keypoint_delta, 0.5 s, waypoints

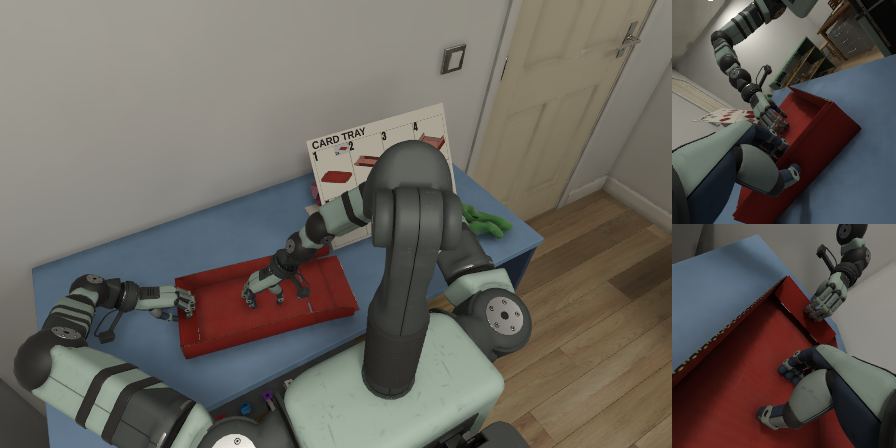R -169 897 627, 0 100 0, -100 0 -10, 47, tips 11 8 104, 17 66 105, 3 69 105, -10 70 102. L -351 869 568, 28 95 10, -91 30 -28, 15, tips 13 -29 101, 17 -55 104, 3 -59 104, -10 -60 102. Base. Camera 911, 0 71 71, 100 0 0

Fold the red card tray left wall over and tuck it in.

R501509500498499498507499499t501503500i500503501m500500501r500500500 L508503503481504493491506496t500499500i500498501m500497501r500501500 B500500500
